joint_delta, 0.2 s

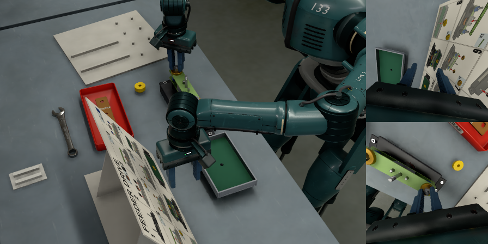R joints 103 54 -108 119 -86 80 24, 390 -209 113, -1 0 -100, 64 -77 -1, 16. L joints 98 32 -98 67 -82 89 -60, 578 222 158, 0 -1 -100, 100 -8 0, 50. Torso joints 405. Base. Camera 933 973 1128, -31 -65 -69, -90 44 -2

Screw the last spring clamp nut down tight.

R508498495499504495804484 L502500501498501502499500 T498 B500500500
